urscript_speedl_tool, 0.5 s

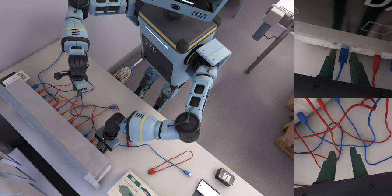R -234 856 502, -15 98 -10, -55 0 84, 27. L -88 948 227, -32 87 -38, -77 -1 64, 27. Base. Camera 1008, 13 86 50, 99 -15 0

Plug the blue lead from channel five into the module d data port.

speedl(in_tool([-0.026, 0.231, 0.024, -0.31, 0.22, 1.24]), a=5) # right
rq_move(192) # right
speedl(in_tool([-0.028, -0.030, -0.094, -0.01, -0.01, 0.02]), a=5) # left
rq_move(193) # left
set_base([0.000, 0.000, 0.000])
